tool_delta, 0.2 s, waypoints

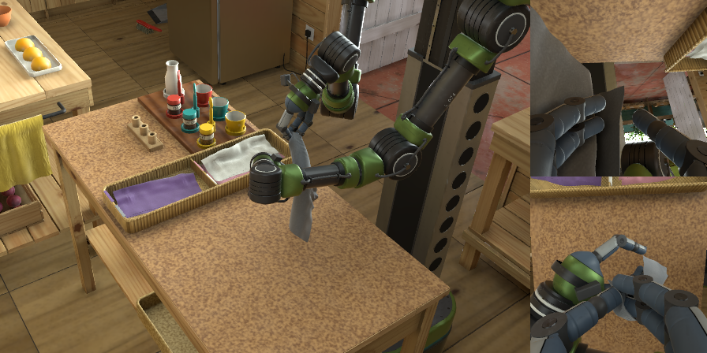R 90 856 1267, -21 97 9, 75 11 65, 0, tips 0 -4 142, 12 3 144, -12 4 145. L 99 997 1296, 51 59 63, -65 -22 73, 26, tips 0 22 146, 12 -21 147, -12 -21 147. Base. Camera 1183, 2 61 79, 100 -3 0

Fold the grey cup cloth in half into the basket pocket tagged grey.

R504491501t500513493i500489495m500488494 L495498505500500500493t500497500i500503500m500503500 B500500500
